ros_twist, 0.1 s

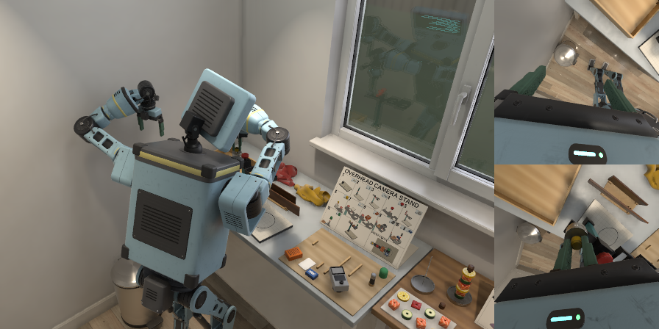R 509 56 319, 1 -1 -100, 39 -92 1, 19. L 333 420 405, 0 1 -100, 1 -100 -1, 110. Base. Camera -996 -820 1370, 73 40 -55, 48 -88 0

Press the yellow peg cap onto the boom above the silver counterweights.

right_twist: {linear: {x: 0.002, y: 0.001, z: -0.010}, angular: {x: 0.00, y: 0.00, z: 0.00}}
right_gripper: {position: 0.000}
left_twist: {linear: {x: 0.000, y: 0.000, z: 0.000}, angular: {x: 0.00, y: 0.00, z: 0.00}}
left_gripper: {position: 0.110}
cmd_vel: {linear: {x: 0.000, y: 0.000}, angular: {z: 0.00}}
